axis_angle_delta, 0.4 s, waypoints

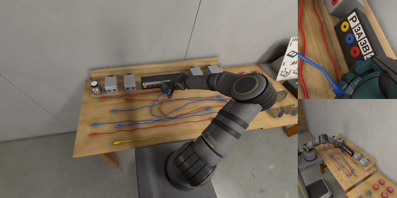R 513 -37 887, 5 -10 -99, 86 50 0, 9, tips 11 27 105, 20 48 106, 5 48 105. Base. Head -9 55. Camera 11 148 1553, 57 -9 -82, -15 -99 0

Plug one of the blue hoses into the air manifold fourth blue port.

position: 0.1 -1.1 3.7; rotation: 0.01 -0.02 1.00 27.6; gripper: 0.0; thumb: 0.2 1.8 -0.6; index: -0.2 -0.9 -0.3; middle: 0.0 -0.8 -0.3
base: 0.0 0.0 0.0
